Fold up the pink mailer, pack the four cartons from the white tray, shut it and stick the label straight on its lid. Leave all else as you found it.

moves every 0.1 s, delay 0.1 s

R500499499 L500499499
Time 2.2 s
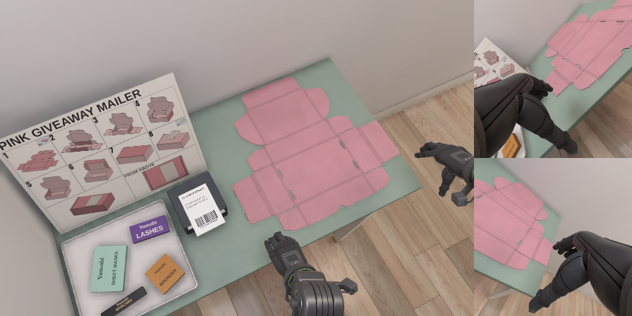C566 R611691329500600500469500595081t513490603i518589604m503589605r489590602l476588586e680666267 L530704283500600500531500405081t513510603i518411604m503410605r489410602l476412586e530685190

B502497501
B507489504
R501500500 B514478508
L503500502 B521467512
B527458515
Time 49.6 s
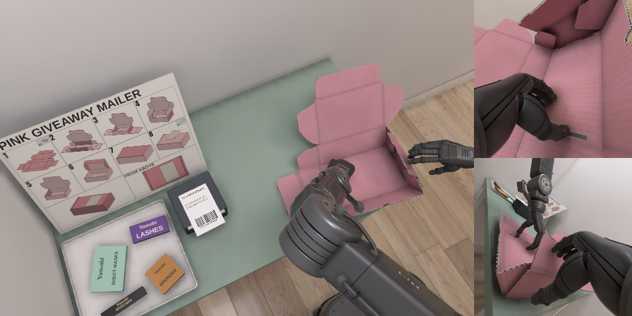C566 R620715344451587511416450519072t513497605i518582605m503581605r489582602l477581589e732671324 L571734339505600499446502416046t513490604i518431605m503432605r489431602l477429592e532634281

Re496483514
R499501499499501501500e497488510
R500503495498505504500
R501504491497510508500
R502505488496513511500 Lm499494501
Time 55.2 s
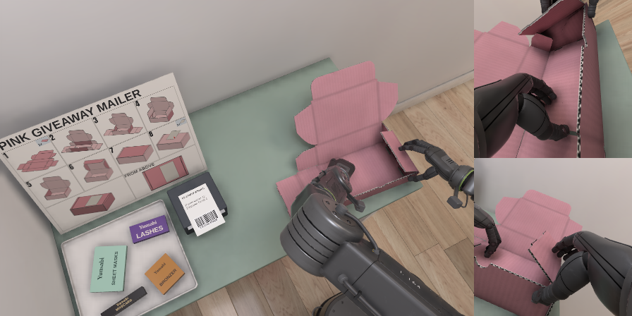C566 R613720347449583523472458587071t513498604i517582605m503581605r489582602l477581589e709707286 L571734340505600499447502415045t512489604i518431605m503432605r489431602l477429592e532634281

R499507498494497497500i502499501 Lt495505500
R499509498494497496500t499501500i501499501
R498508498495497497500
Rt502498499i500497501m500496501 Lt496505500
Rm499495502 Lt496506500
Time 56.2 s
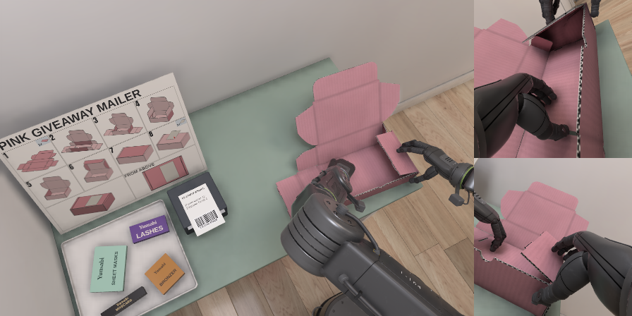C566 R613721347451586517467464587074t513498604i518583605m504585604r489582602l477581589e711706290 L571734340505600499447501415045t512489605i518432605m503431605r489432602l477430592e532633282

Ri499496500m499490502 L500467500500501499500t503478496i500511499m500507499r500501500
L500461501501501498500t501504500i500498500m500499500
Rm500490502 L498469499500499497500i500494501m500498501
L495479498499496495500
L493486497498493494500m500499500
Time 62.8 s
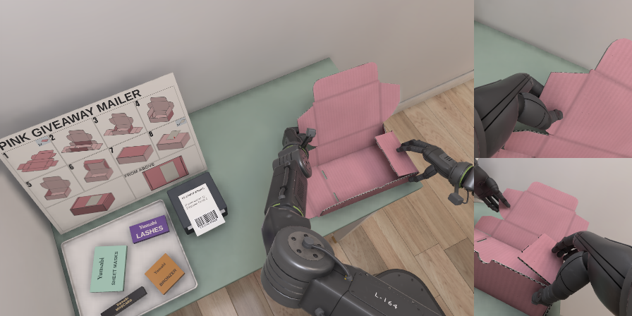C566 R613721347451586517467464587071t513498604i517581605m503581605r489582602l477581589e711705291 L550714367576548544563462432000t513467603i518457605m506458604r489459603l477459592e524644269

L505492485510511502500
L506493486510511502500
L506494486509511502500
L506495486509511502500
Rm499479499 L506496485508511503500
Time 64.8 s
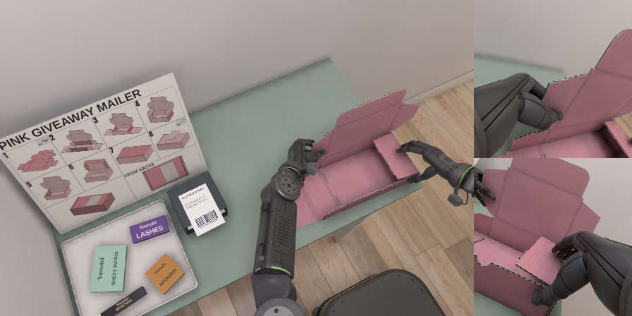C566 R612720347451586517467464587071t512497604i517581605m503580605r489582602l477581589e714702300 L555710353585545529536490407000t513468604i517458604m506458603r487460602l477459592e521667248

Rt501503500m499486500e507466552 Lm498510494r505511493
Re503465549
Re498464546
Rt501503501m499487500e494464543 Lt503465478m499507496
Re491463540
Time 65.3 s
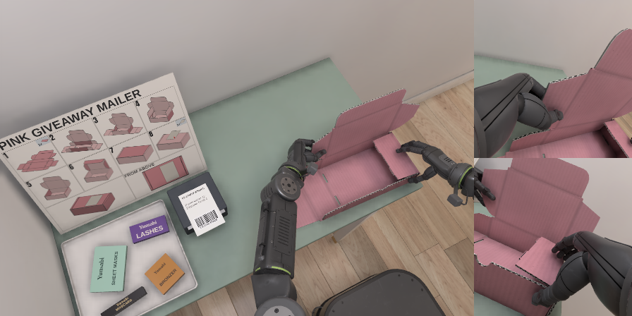C566 R612721347451585517467463587071t512497604i517581605m503580605r489582602l477581589e717687322 L555709353585545529536490407000t513468604i517458604m504459603r488460602l477459592e521667248

Rm500488500e488463537 Lm500505497
Rt501503501e484463535 Lm502502499
Re481462533
Rm499488501e477462531 Lm501504498
R500506499497499498500m499489501e474462528 Lm501506497r504512493
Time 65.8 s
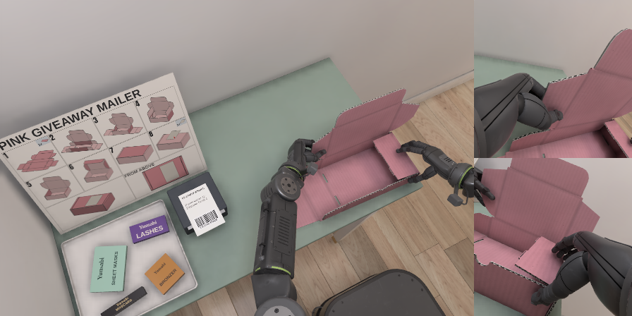C566 R613721347451585517467464587071t513497605i517581605m504580605r489582602l477581589e712671338 L555709353585545529536490407000t513467604i517458604m503458604r488460602l477459592e521667247

R500504499498498492500e476468522
R499503499499496486500e479477515
R499502499500495482500m499490501 Lm500507496r502510494
R499501498501495482500
R497502497501496483500m499491501e477487509 Lt502465478m499508496r503512493
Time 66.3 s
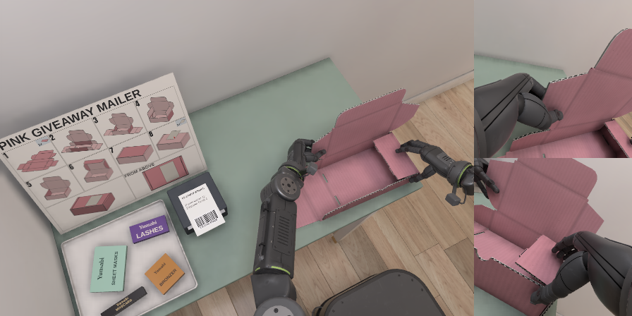C566 R613720347461591517460467586070t514497605i517581605m503579605r489582602l477581589e703658346 L555710353585545529536490407000t513468604i517458604m505458603r489460602l477459592e521667247

R495504497500498483500t499502500m499492501
R494505496500499483500t498502500m500493501 Lm500505497r505512492
R493506495499499484500 Lm502501499
R491507495497499488500m501494501
R488507494494499492500m503495501 Lm501504498
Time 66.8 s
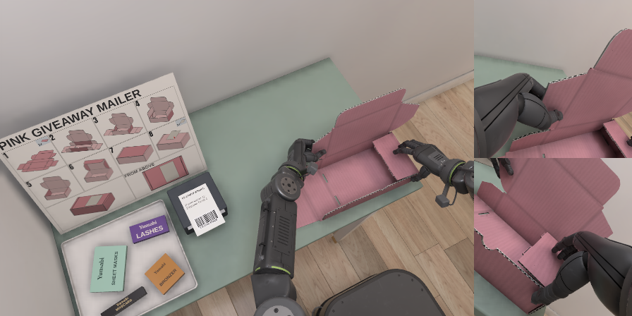C566 R612720347484597520451475584069t513498605i517581605m500579605r489582602l477581589e693654350 L555709353585545529536490407000t513468604i517458604m502458603r489461602l477459592e521667247

R487508494492499495500m504495501 Lm501506497
R488508494491499496500m504495501
R492508496490499495500t500500499m503496501
R497507498488499494500m502498501e494492502
R500508500487499494500m501501501r500498500
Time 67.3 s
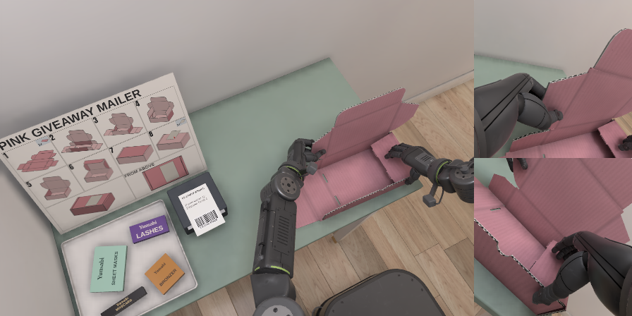C566 R607722345494599512449487585067t512499605i517581605m504576606r489584602l477581589e686653350 L555710353585545528536490407000t513468604i517458604m504458603r489461602l477459592e521667247

R501508501488500494500t501499500m500505499
R501507501m499505499r499496501
Rm499504499r499496501
R501502499498500500500r499496501
Rt500500501r499495501
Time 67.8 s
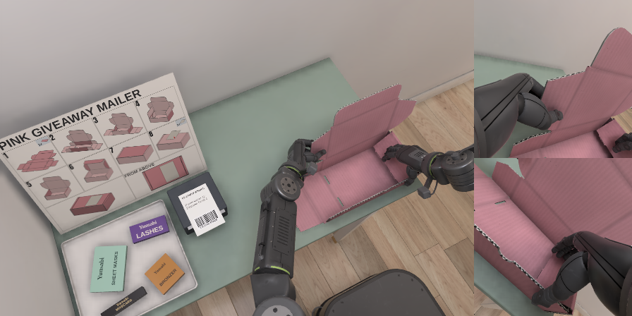C566 R607725345501600499448502585071t512497604i517581605m504580605r490584602l477581589e685651351 L555710353585545528536490407000t513467604i517458605m504458603r489461602l477459592e521667247

Rt500501501
R502502499499499500500
R506502498500492500500
R509503497500484501500r498495501
R512504497500479501500t500502500
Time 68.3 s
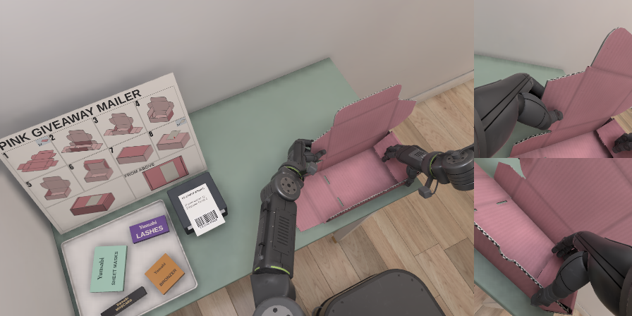C566 R608725344501600498445502584073t513496604i517581605m504581605r490583602l477581589e686651351 L555710353585544528536490407000t513467604i517458605m504458603r489461602l477459592e521667247

R512504497500477501500t500502500e521491500
R513504497500477501500e519488500
R512503497501477502500r499496500 Lt501465478m500506497r503512492
R511503500501477503500
R510502503501477504500
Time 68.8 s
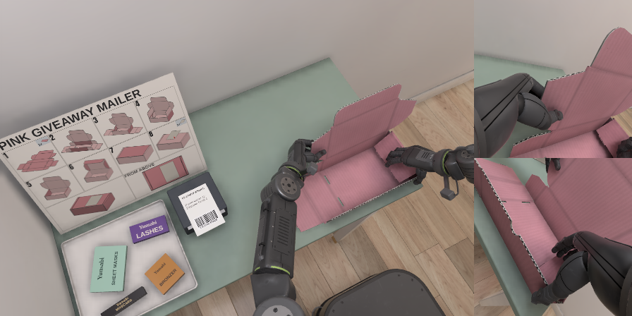C566 R612726344500600500421500561070t513498605i517581605m504581605r489581602l477581589e694647351 L555710353585545528536490407000t513468604i517458605m504459603r490461601l477459592e521667247

R509502506501477504500 Lm500505497r501509494
R509502507501476504500t499500500r500498500 Lr501508495
R509502507501476504500 Lm501504498r500505496
R508502507501477505500 Lm501503498r498502498
R507502507500479505500t500499500r500499501 Lm501504498r499503497
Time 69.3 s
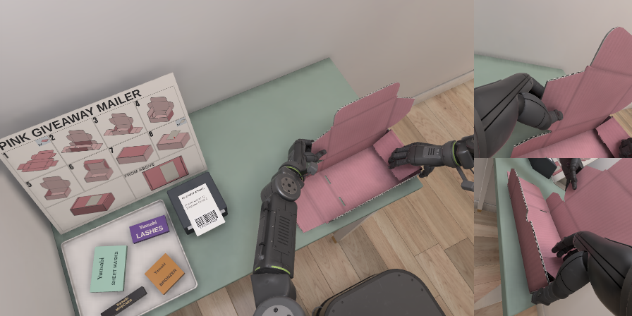C566 R615727346494600502404494529070t513498605i517581605m504581605r489580602l477581589e702642350 L555710353585545528536490407000t513467604i517458605m503458603r492461601l477459592e521667247

R506503508500481506500 Lm500506497r500506496
R504503508499482506500r500500501 Lt501466479r501508495
R503504508499482506500
R503504508499482506500r499500500
R504504509500482506500 Lm501505498r501506496
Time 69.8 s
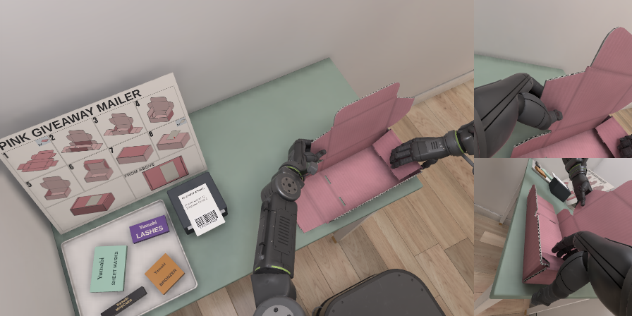C566 R617728349485599499401485499071t512497605i517581605m504581605r490581603l477581589e701637351 L555710353585545528536489407000t512467603i517457605m503458604r491460601l477459592e521667247

R504503509500483506500
R504503507499484505500
R503502504499489504500 Lm501506497r500504497
hold
hold
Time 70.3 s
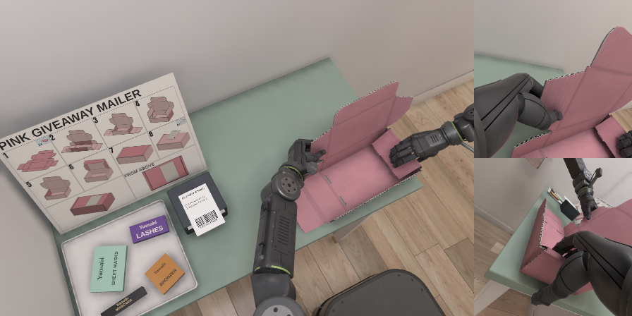C566 R618729353477597493406476474072t512497605i517581605m504582605r489582602l477581589e697637351 L555710353585545528536489407000t512467603i517457605m503458604r491460600l477459592e521667247

R501500500m499499500 Lm500507496r500503498
hold
Rt500503500i500496500r500499500l500497501
R498499502500498500500t500505500i500494500m500499500r501500500l500495502e495503501 Lm501505497
R495499504500495500500m501500500l500495502e492503501
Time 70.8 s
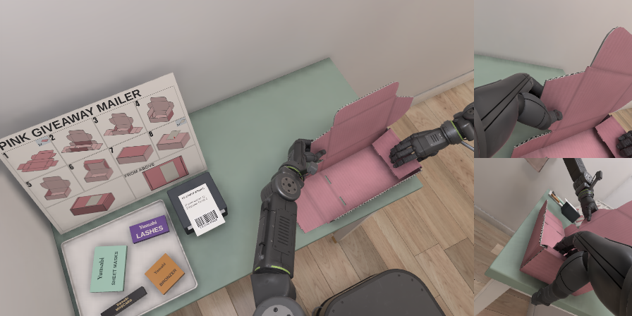C566 R618729353476597493407475473071t513498605i517580605m503582605r489582602l477580590e697637351 L555710353585545528536489407000t512467603i517457605m502458604r491459600l477459592e521666247

R494499506500493501500t500504500i500501500l499495501
R494499506500492501500t500504500l499500500
R494500507500492501500t500504500i500501500 Lt502466479m501506496r500503499
R494500507499492501500t500504500e488508501
R494500506499492501500t500504500m499500500e491509500
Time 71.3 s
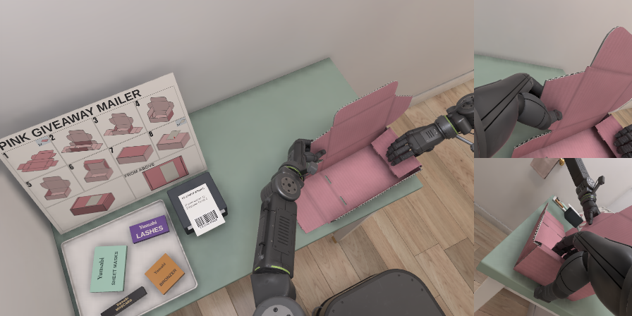C566 R616729355476597490410474464064t513505605i518580605m504582605r490582602l477575592e693638352 L555710353585545528536489407000t512467603i517457605m503458604r491459600l477459592e521667247

R495500505499493501500t500504500
R497501504500496501500t500504500
R500504502t500504500e500509499
R502506502e502511499
R503506502t500503500e502510499
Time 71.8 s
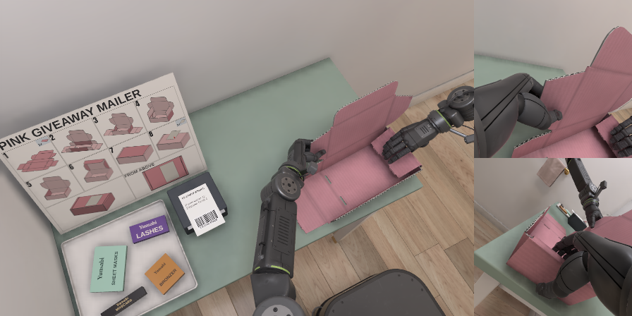C566 R614729358476596487414473457058t513510605i518580605m503582605r490582602l476576591e690642352 L555710353585545528536489407000t512467603i517457605m502458603r491459600l477459592e521666247

R503505501t500503500
hold
Rt500502500
Rt500502500
Rt500502500
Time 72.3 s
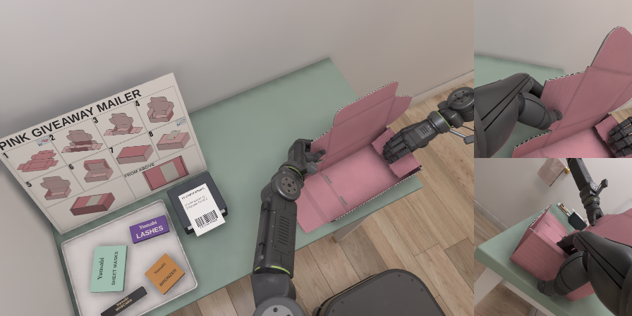C566 R615731358476596487414472457055t513515605i518581605m503583605r490582602l476576591e691644352 L555710353585545528536489407000t512467603i517457605m502458603r491459601l477459592e521667247

Rt499502500
hold
Rt500502500
Rt500502500
Rt500502500 Lm502507496r500502499
Rt500502500
Rt500502500
Rt500502500 Lm500509495
Rt500502500
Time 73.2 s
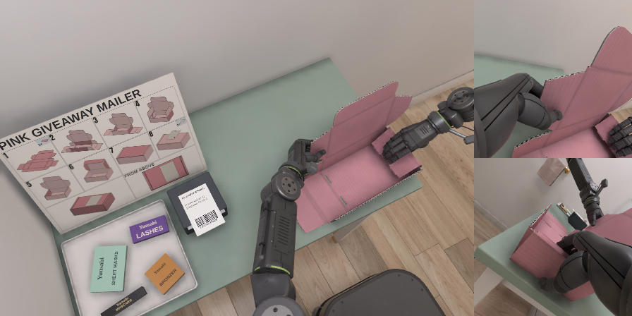C566 R615731358476596487414472457050t513520605i518581605m503583605r490582602l476576591e691644352 L555710353585545528536489407000t512467603i517457605m504458604r491459601l477459592e521667247

Rt500502500
Rt500502500
Rt500502500
Rt500502500
Rt500503500
hold
Rt500502500
Rt500502500
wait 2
Rt500500499i500496501m500499500 Li498520489m500509494r500501500
Rt500504498i500493501m500497500r500499500
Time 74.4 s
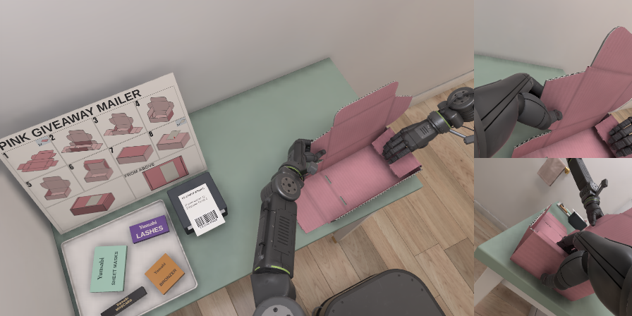C566 R615731358476596487414472457044t513525605i518581605m503583605r490582602l476576591e691644352 L555710353585545528536489407000t512467603i517457605m504458604r491459601l477459592e521667247

Li498519490m500510494
Rt500504499 Li497518491m498512493r500502499
Rt500504499r500499500 Lm499511494r500503499
Rt500505498 Lm501507496
Rt500506498i499494500m500499500r500499500 Li497517491m501509495
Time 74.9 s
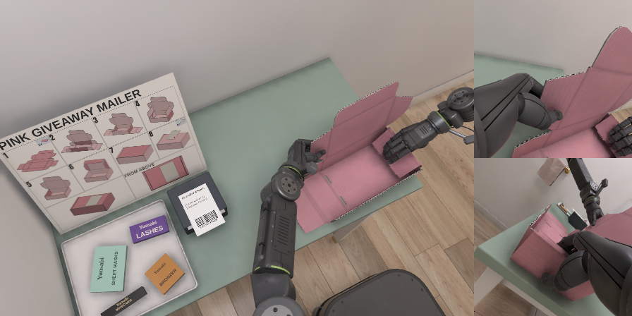C566 R615731358476596487414473457040t513526604i518578605m503580605r490581602l476576591e691644352 L555710352585545528536489407000t513467603i519457605m504458604r490458601l477459592e521666247

Rt501507498r500498500
Rt501508498i500493501m500498501 Lt502466479i497518490m502506496
R501499499t501509497m500498500r500498500
Rt501510497i500493500m500498500r500498500
Rt501511497i499493500r500498500 Li497519490m502508496
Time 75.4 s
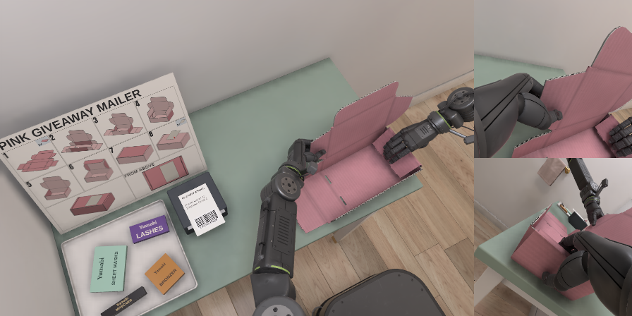C566 R615731358476596487414473457036t513528603i518576606m503578605r490579602l476576591e691644352 L555710353585545528536489407000t512467603i518457605m502458603r490459601l477459592e521666247

Rt501511496i499492500m500498500r500497500l500499500
Rt501513496i500491500m500498500l500498501
Rt501513495i500491500m500497500r500497500 Li497518490m501509494
Rt501514495i500491500r500497500
Rm500498500r500497500
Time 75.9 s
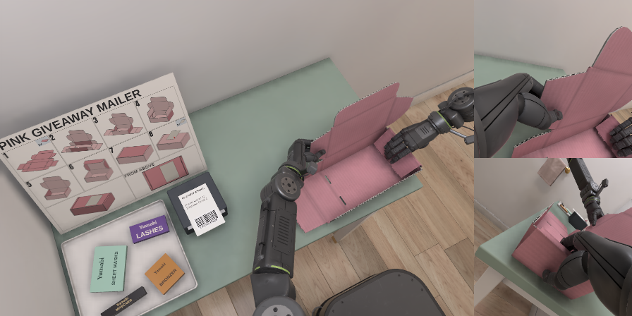C566 R615731358476596487414473457030t514531603i518573606m503575605r490575602l476574592e691644352 L555710353585545528536489407000t513467603i518457605m505458604r490458601l477459592e521666247

Ri500491500r500497500l500501500 Lm499511493
Rt500513495r500497500
Ri499492499m500499500r500497500
Rt500513495
Rr500498500 Li497519490m500510494
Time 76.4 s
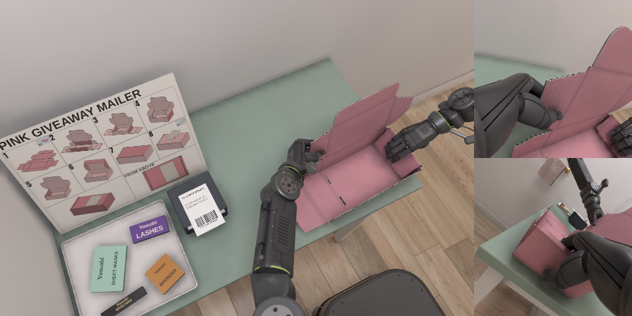C566 R615731358476596487414473457027t514532602i518570606m503573605r490571602l477574592e691644352 L554710353585545528537489408000t513467603i518457605m504458603r490458601l477459592e521666247

Rt500514495i500492499m500498499r500498500 Lt501472484i498515492m500508495r500502499
Lt500488496i499506498m500503499r500501500
Rr500498500 Lt500501500i500499500m500499500r500499500
Rt500514495m500499500r500498500 Lt500501500m500499500l500498500
Ri500492500 Lt500501500i500498500m500498500r500498500l500497500
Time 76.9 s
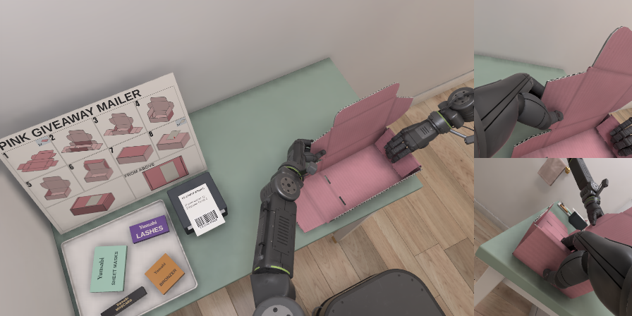C566 R615731358476596487414473457025t514533603i518570605m503571604r490570602l477574592e691644352 L554710352585545528536489407000t513469604i518456605m504457604r490458601l477459592e521666247

Ri500491499m500498500 Lt500502500i500498500m500498500r500497500l500497500
Rr500497500 Lt500504499i500494499m500494500r500493500l500495500
Rl500499500 Lt500510500i500487499m500488501r500488500l500484500
Rt499512496i500491499 Lt500514500i500484500m500486501r500485501l500482500
Rm500498500 Lt500516501i500483501m500484501r500483501l499484500
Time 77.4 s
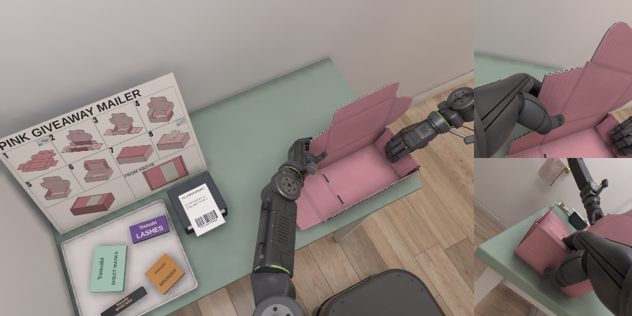C566 R615731358476596487414473457023t514535602i518569605m503570605r490569602l477573592e691644352 L555710353585545528536489408017t513476604i518446605m504447604r490448601l477446592e521666247

Ri500490499r500497499l500502499 Lm499487501r500486500l500488500
Rt499513495i500489499m500498500 Ll500492500
Rm500498500 Ll501495499
Rm500498500 Lm500499500
Rt499513495l499503499
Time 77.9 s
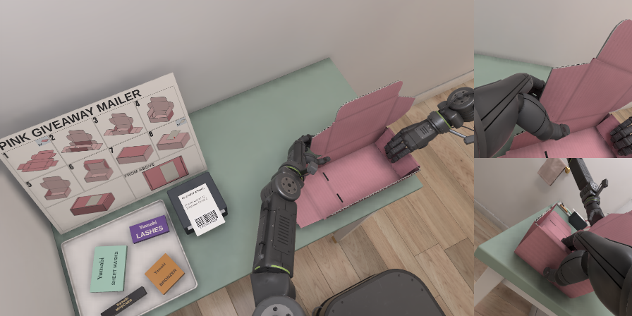C566 R615731358476596487414473457021t514535603i518568605m503569605r490568602l478572593e691644352 L555710353585545528537489408045t513490604i518432606m503432605r490431602l477430592e521666247

Rm500498500
L500499499
Ri500489499m501497500 L494495497
Rt499514494 L487491494
L481488492
L478487491
